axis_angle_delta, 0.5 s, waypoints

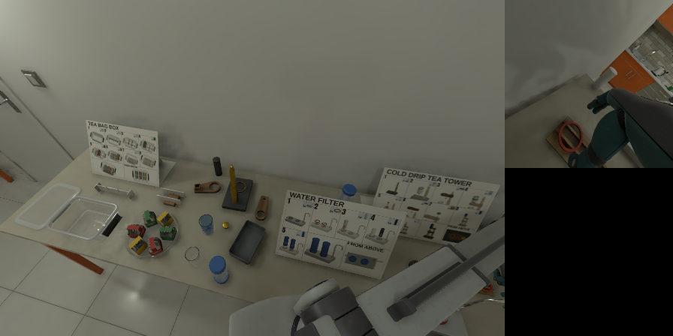R 212 -725 82, 0 1 -100, -100 8 0, 83, tips 15 -1 122, 24 96 121, 6 97 123, -9 31 78, -18 32 70. Base. Head -2 48. Camera 31 166 914, 67 -2 -74, -4 -100 0

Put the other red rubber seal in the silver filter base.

position: 0.0 0.0 -5.4; rotation: -0.21 -0.35 0.91 0.9; gripper: 7.7; thumb: 0.0 0.3 0.0; index: 0.0 -0.2 0.1; middle: 0.0 -0.5 0.0; ring: 0.0 -0.1 -0.2; little: 0.1 0.0 0.0
base: 0.0 0.0 0.0
head: -0.3 0.1
